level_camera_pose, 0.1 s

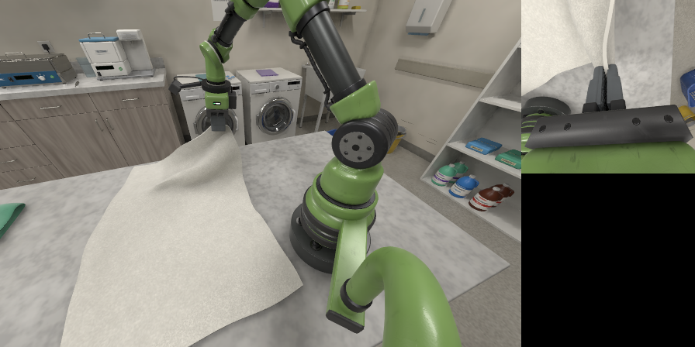R -119 229 494, -11 99 9, -17 -11 98, 4. Camera 417, 0 63 77, 100 0 0
R470557373489599509483489598004

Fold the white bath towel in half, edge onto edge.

R476553358495600503465495594000
